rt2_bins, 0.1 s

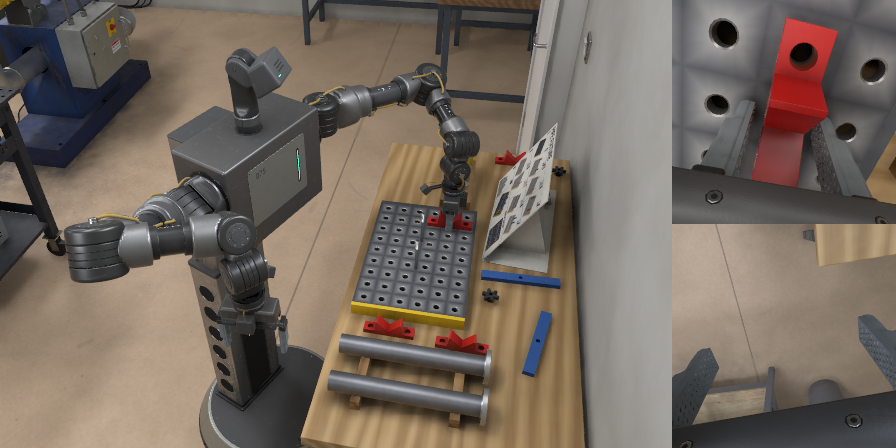R 376 -383 1172, 0 0 -100, 90 45 0, 110. L 384 487 900, 0 0 -100, -39 92 0, 45. Base. Camera 1069 -999 2238, -47 61 -64, 81 58 -3

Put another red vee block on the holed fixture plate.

0 128 128 128 128 128 128 0 128 128 134 128 128 128 150 128 128 128
